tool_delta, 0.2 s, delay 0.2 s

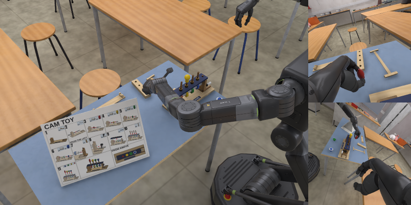R 509 824 1438, 3 100 -8, -94 0 -34, 24, tips 15 27 124, 24 66 126, 6 66 126, -10 40 66, -22 40 60. L 4 1041 1101, 28 91 31, 75 0 -66, 7, tips 15 -31 124, 15 -61 125, 7 -44 67, -10 -41 59, -21 -40 54. Base. Camera 1878, 0 72 70, 100 0 0

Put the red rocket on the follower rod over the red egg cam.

R500500500500500500501t500500500i499500500m500500500r500500500l500500500 L570536457491500520493t501496499i500504499m500500501r500500501l500500500 B500500500
